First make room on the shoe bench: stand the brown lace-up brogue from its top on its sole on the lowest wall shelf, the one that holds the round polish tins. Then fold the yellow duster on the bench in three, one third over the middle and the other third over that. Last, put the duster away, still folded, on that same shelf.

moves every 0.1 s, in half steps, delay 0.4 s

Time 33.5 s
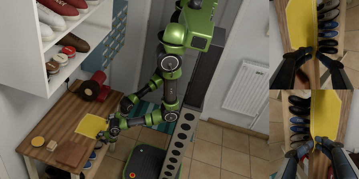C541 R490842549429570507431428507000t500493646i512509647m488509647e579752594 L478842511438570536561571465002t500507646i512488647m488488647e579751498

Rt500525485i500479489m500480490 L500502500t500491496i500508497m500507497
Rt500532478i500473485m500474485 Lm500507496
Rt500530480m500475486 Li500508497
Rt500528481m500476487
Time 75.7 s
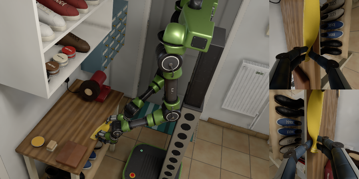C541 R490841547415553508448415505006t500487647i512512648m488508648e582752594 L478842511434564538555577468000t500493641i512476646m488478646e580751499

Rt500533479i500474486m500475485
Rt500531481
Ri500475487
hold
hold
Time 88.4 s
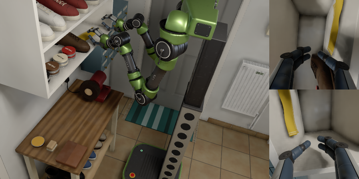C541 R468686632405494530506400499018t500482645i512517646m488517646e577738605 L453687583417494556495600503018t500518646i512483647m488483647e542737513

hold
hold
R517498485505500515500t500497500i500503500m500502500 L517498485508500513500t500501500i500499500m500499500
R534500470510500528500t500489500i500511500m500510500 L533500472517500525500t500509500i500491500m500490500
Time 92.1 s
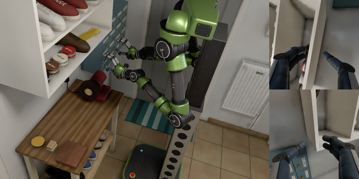C541 R493716612410469529530405491045t500468645i512530646m488531646e632729612 L478716564421469553474595518045t500531646i512470647m488469647e585730469

done
